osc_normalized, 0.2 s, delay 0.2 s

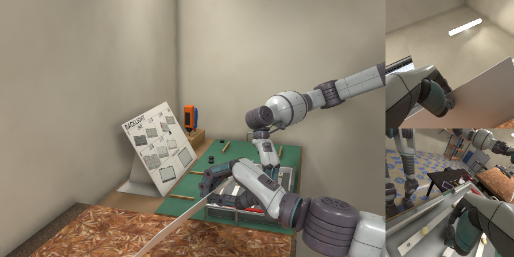R 555 -68 21, 5 -11 -99, -38 92 -12, 0, tips 24 43 133, 27 71 135, 9 55 80. L 622 520 251, 84 -22 -50, -48 12 -87, 0, tips 22 -46 152, 29 -62 153, 7 -64 153. Base. Camera 444 1195 599, 30 -91 -28, -95 -31 -1

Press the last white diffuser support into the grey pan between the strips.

[0.003, 0.001, 0.037, 0.000, 0.000, 0.000, 1.00, 0.000, 0.000, 0.000, 0.000, 0.000, 0.000, 0.000, 0.000, 0.000, 0.000, 0.000, 0.000, 0.000, 0.000, 0.000, 1.00, 0.000, 0.000, 0.000, 0.000, 0.000, 0.000, 0.000, 0.000, 0.000, 0.000, 0.000, 0.000]
